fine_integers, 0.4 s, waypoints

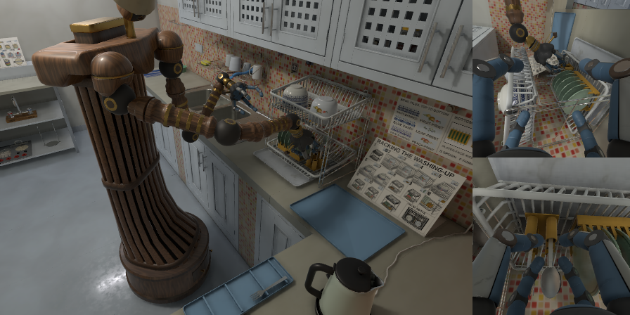R 856 250 130, 36 43 -83, -17 90 39, 43, tips 0 -32 178, 32 0 179, 0 32 179, -32 0 178. L 498 411 322, 78 -55 -32, -61 -52 -59, 130, tips 0 75 179, 74 0 179, 0 -75 179, -74 0 179. Base. Camera 799 -1179 980, -20 82 -54, 97 24 0
85570,25030,12994,-1304,26697,5964,4343,0,-3153,17847,3174,34,17854,5,3151,17850,-3184,8,17838,49815,41140,32179,-20161,15134,-18158,12956,0,7453,17883,7423,14,17898,30,-7463,17895,-7420,4,17887,0,0,0

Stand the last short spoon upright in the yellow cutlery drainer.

83402,22449,13025,-1268,25950,6591,5174,0,-3642,17845,3624,34,17846,5,3690,17844,-3724,8,17832,49812,41107,32195,-20163,15133,-18161,13009,0,7476,17885,7490,14,17901,30,-7500,17895,-7486,4,17889,-1,-12,1
